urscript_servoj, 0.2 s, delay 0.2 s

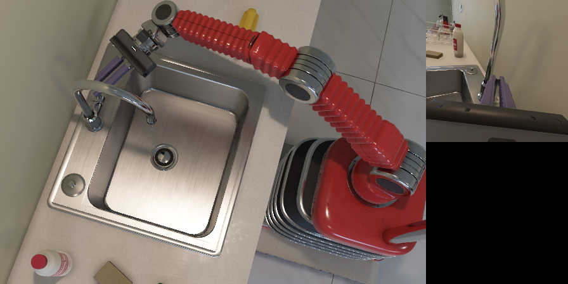R joints 14 53 58 81 68 -111, 871 41 1048, 52 81 -28, 85 -52 9, 11. Camera 488 439 2299, 3 -27 -96, -96 -28 5
servoj([0.2481, 0.9191, 1.0124, 1.4067, 1.1793, -1.9429])
rq_move(232)

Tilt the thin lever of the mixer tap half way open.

servoj([0.2578, 0.8714, 1.1848, 1.5730, 1.1861, -2.2961])
rq_move(252)
